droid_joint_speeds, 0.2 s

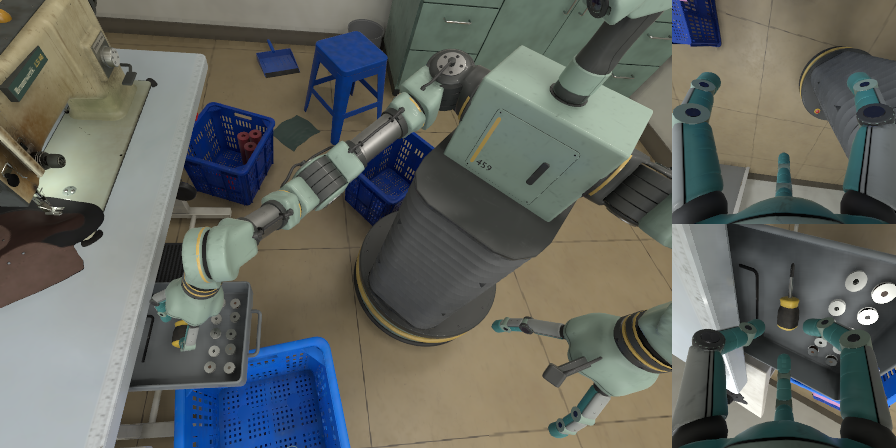R joints 68 10 -20 51 49 -113 -74, 748 -276 80, 40 -16 -90, -38 87 -32, 50, tips 0 -33 147, 29 16 147, -28 16 147. L joints 120 47 -96 112 -106 119 -64, 420 223 250, 0 0 -100, 0 -100 0, 142, tips 0 82 147, 71 -41 147, -71 -41 147. Torso joints 143. Camera 718 2 734, -44 -29 -85, -67 74 10

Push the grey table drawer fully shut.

[-0.01, -0.01, 0.02, 0.07, 0.02, -0.09, 0.05, 0.72, 0.000, 0.013, 0.000, -0.012, -0.007, 0.000, 0.010, -0.005, 0.000, 0.00, 0.00, 0.00, 0.00, 0.00, 0.00, 0.00, 0.00, 0.000, 0.000, 0.000, 0.000, 0.000, 0.000, 0.000, 0.000, 0.000, 0.000]
